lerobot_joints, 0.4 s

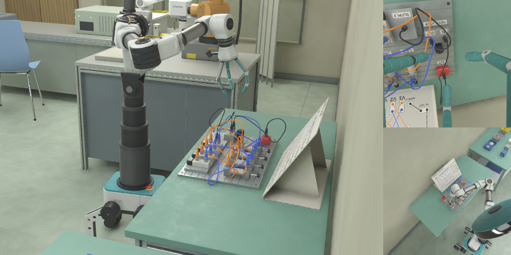R joints 84 66 -70 130 89 -89 16, 515 -233 233, 20 15 -97, 65 72 24, 69, tips 0 -41 199, 35 21 199, -35 20 199. Torso joints 342. Base. Camera 683 -2142 787, -17 92 -36, 98 19 3
{"j1.pos": 84.4, "j2.pos": 65.7, "j3.pos": -70.3, "j4.pos": 130.2, "j5.pos": 88.7, "j6.pos": -89.2, "j7.pos": 16.1, "grip.pos": 40, "thumb_x.pos": 0.0, "thumb_y.pos": -41.2, "thumb_z.pos": 199.5, "index_x.pos": 35.4, "index_y.pos": 20.6, "index_z.pos": 199.5, "middle_x.pos": -35.5, "middle_y.pos": 20.4, "middle_z.pos": 199.5, "t1.pos": 342.3, "forward.pos": 0.0, "left.pos": 0.0, "turn_left.pos": 0.0}

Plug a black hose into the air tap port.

{"j1.pos": 84.4, "j2.pos": 66.6, "j3.pos": -69.9, "j4.pos": 132.3, "j5.pos": 89.8, "j6.pos": -89.7, "j7.pos": 17.0, "grip.pos": 40, "thumb_x.pos": 0.0, "thumb_y.pos": -41.4, "thumb_z.pos": 199.5, "index_x.pos": 35.5, "index_y.pos": 20.6, "index_z.pos": 199.5, "middle_x.pos": -35.5, "middle_y.pos": 20.4, "middle_z.pos": 199.5, "t1.pos": 342.3, "forward.pos": 0.0, "left.pos": 0.2, "turn_left.pos": 0.0}
